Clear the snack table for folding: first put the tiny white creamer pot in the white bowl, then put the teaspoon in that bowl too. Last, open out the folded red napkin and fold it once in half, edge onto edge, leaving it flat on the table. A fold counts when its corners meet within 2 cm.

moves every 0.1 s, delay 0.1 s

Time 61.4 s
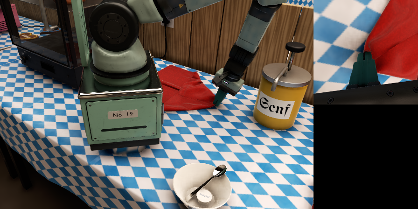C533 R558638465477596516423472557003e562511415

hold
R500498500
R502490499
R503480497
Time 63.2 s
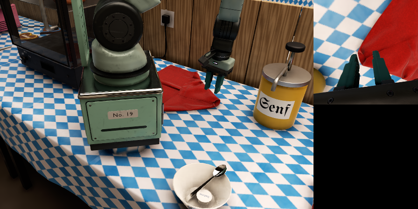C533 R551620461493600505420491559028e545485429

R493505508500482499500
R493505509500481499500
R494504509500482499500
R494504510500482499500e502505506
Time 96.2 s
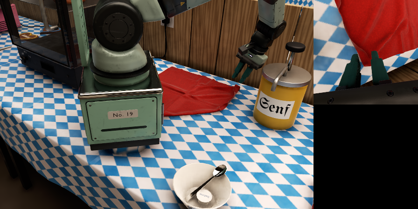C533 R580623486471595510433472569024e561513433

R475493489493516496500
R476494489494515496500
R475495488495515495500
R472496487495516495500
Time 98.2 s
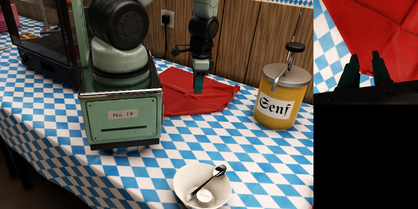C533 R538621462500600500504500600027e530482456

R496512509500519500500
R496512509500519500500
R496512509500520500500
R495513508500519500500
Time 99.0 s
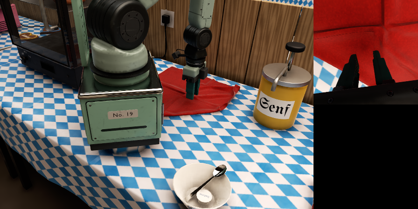C533 R535633469500600500557500582030e532491466

R499518501
R500513501
R500507500
hold
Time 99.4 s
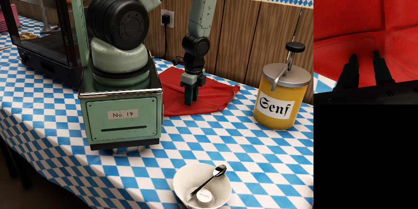C533 R534640470500600500560500580030e536499468

hold
R500501500500500500490
R500501500499500500490
R500501500499500500490
R500501500500500500500
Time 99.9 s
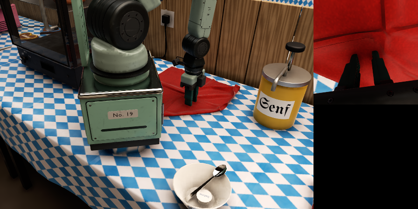C533 R534640470500600500560500580020e536499469

hold
R500501500500500500493
hold
hold
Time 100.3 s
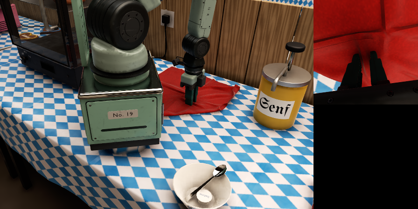C533 R534640470500600500560500580020e536499469

hold
hold
hold
R500501500500500500494
R500501500500500500494
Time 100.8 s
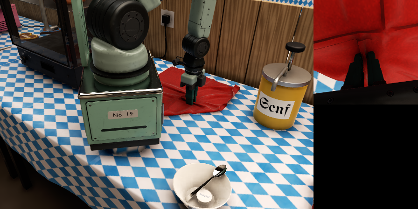C533 R534640470500600500560500580008e536499469

hold
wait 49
R500493495500498501500
R501486491501496501500
R502484490502492501500
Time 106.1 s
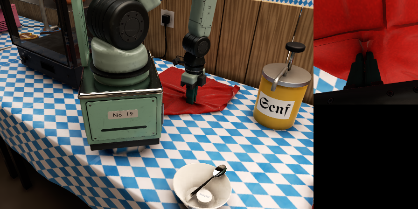C533 R534638469499600500559500581008e536498468

R501487492502489502500
R500493496501493502500
hold
R500500500
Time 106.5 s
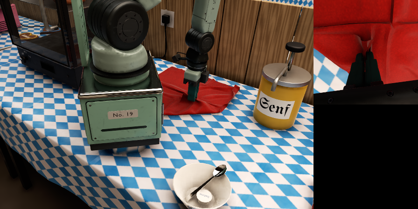C533 R534633466497600502550499587008e537493461

hold
R500498498500499500500
R501492492502492501500
R502485486504485502500
R502482484505482503500
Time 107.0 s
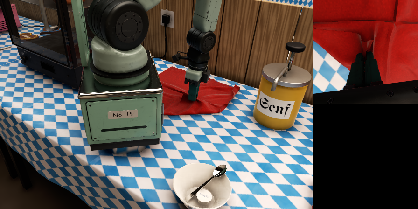C533 R535631464496600504542498591008e538492458

R502482483505482503500
R501483483504482503500
R501484484504482503500
R501486485505482503500
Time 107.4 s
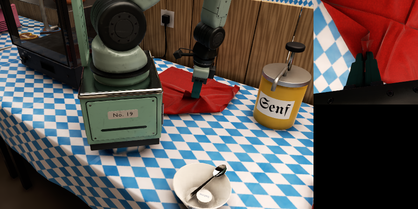C533 R535623457490599509516493598008e541485441

R501487485505481503500
R502487483506481503500
R503489480506482502500
R503497479506483502500
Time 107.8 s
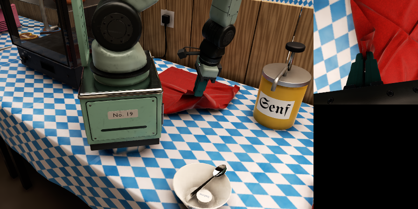C533 R536617449483598513489485598007e542481424

R502505480507482502500
R501510484508482501500
R501511487508483500500
R502512488508483500500e510521464
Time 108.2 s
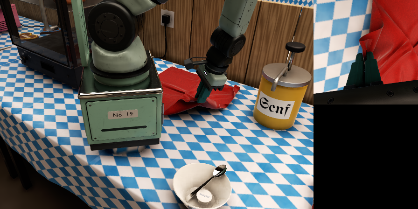C533 R537620442477596518464474590007e546485406

R502513487508483501500
R501514487508484500500
R501516486508483500500
R501516486508483500500
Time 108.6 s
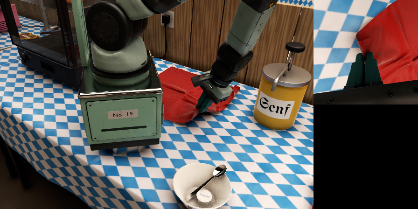C533 R537625436471593523443464574007e550495390

R502516486508484500500
R501517484506487500500
R501517484503492500500
R502516483501496500500
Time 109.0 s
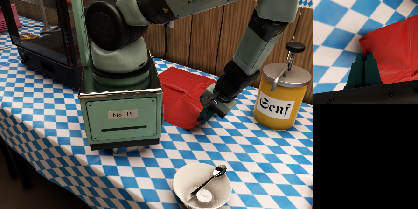C533 R538633430466590526429457556007e551507377

R502515484501499500511
R501510490
hold
hold
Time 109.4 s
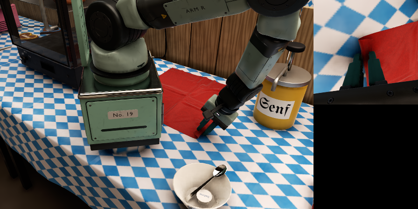C533 R539638424465590527428456554018e551513371

R501499499
R508496494
R515491489499500499500
R514481490496500496500
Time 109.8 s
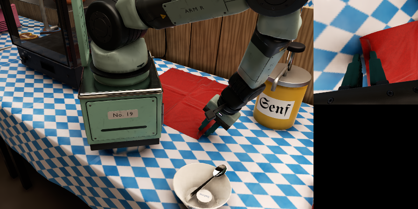C533 R541637423465590526428456554018e550513370

R510473497494500492503
R509474512491500488500
R510478527489500486508e503451578
R510483537489500486500e502461590
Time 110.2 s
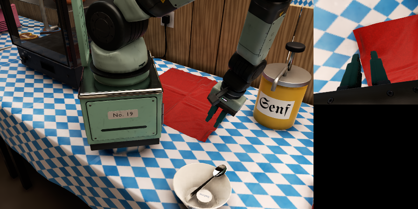C533 R546626424478596516423473558026e547498380

R511487541490500487500e496471591
R510490539492500489500e489478584
R508491532494500491500e483484572
R505494522496500494500e485490548
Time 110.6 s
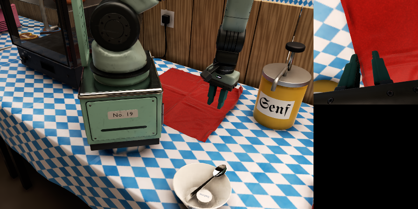C533 R550621441496600503420495560026e545484417

R502498509498500497503e493497520
R501500501e499500504
hold
R500500500
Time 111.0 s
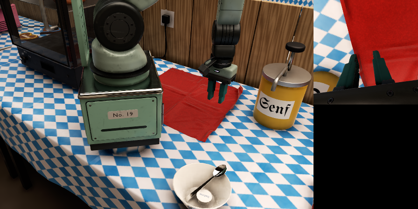C533 R551620444500600500420500560029e542481430

hold
hold
R507503515499500499500
R514506530498500498500
R519507541498500497500
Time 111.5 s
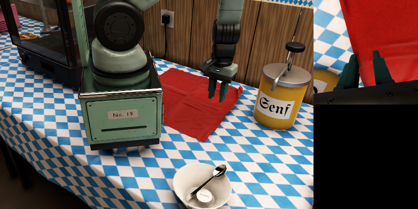C533 R553621449501600499420501560029e542482431

R521508545498500497500
R523508547497500497500
R523508548497500496500
R523508549498500496500
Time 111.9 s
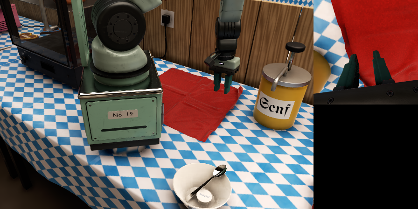C533 R562624468505600495420507560029e546489441

R523509549498500496500e507525524
R522509546498500496500
R522511544498500496500
R519517533
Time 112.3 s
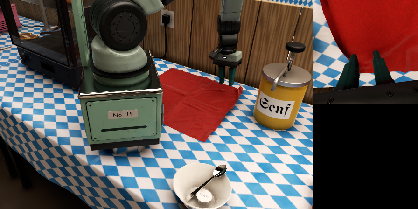C533 R572628489511599492421514559029e548500451

R516522519499500499500
R516523507
R517519499
R518510491
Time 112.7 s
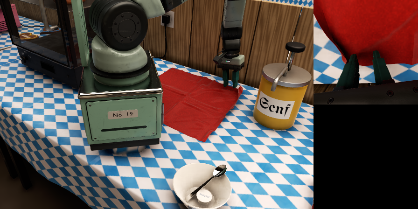C533 R579637496512599490421515559029e551512458

R519503487
R521500485501500499497
R520500486500500500509
R518496487500500500500
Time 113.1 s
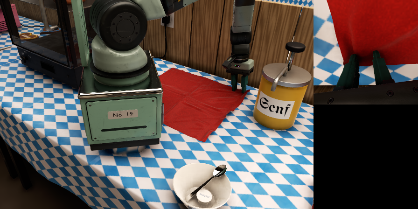C533 R587639491512599491421516559029e555516454

R516492487
R507482488
R495475488501500502500
R478476483504500505500e497472474
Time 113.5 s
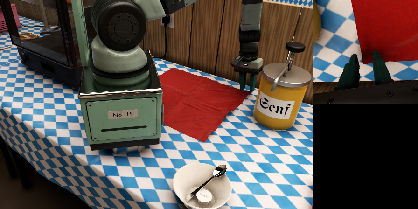C533 R592633485512599491421515559028e557514448

R465483476505500507500e497472468
R459487471505500507500
R459490467505500507500
R463495463
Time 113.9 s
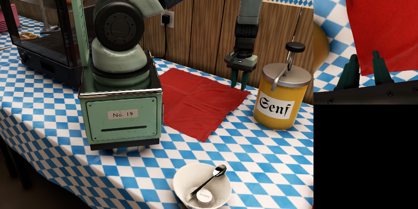C533 R578626474503600498420504560028e555501436

R467499460501500502500
R473501463
R480502472
R489501484
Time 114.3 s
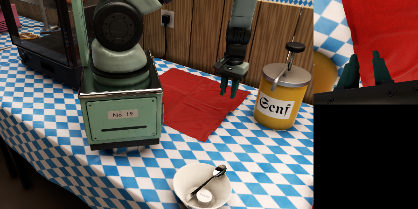C533 R565625458501600500420500560028e550492430

R496500495
hold
hold
R502513498
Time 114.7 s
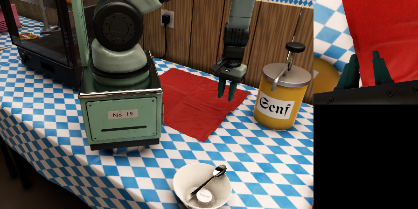C533 R563625456500600500420500560028e549490430

R503526497
R502529497
R502524497
R502519498
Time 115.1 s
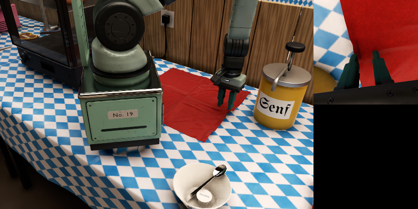C533 R564635455500600500420500560028e552497435

R501513499
R500507499
hold
R500501500
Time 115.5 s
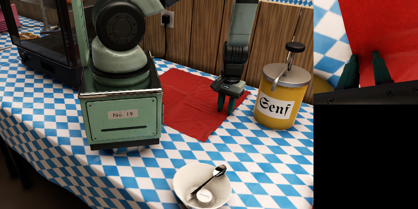C533 R564640454500600500420500560028e554501440

R500501500500500500492
hold
hold
hold
hold
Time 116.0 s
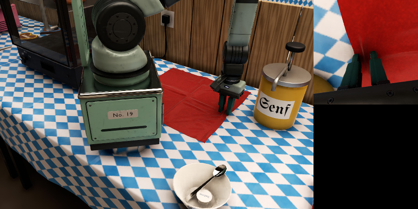C533 R564640454500600500420500560020e554501440

hold
R500501500500500500493
hold
hold
hold
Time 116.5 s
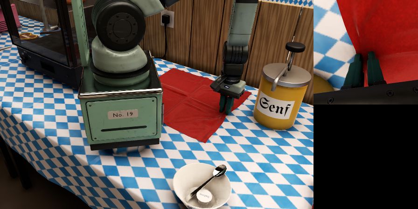C533 R564640454500600500420500560013e554501440

R500501500500500500493
R500501500500500500493
hold
R500501500500500500495
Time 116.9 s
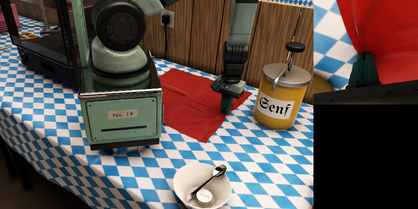C533 R564640454500600500420500560003e554501440

hold
hold
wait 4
R493491505
R487479510
